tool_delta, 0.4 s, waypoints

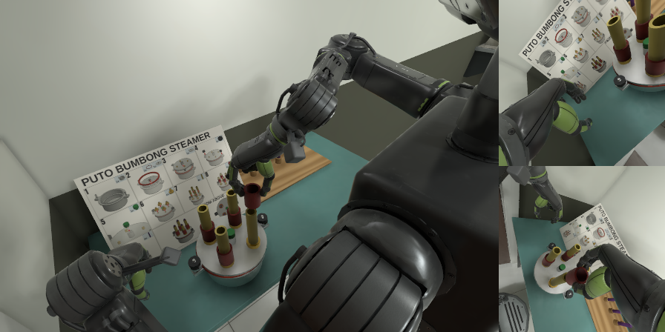R -15 376 392, 0 100 1, -98 -1 21, 30, tips 15 24 125, 23 69 125, 6 70 125, -10 43 56, -22 42 51. L -246 498 259, 0 100 0, 35 0 -94, 41, tips 15 -19 124, 23 -75 125, 6 -75 125, -10 -40 66, -22 -39 60. Base. Camera 1470, -4 62 78, 100 6 0

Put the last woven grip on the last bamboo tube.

R508503509501501499485t501509498i499496499m500494498r500500500l500500500 L501500500500500500501t500500500i500501500m500500500r500500500l500501500 B500500500
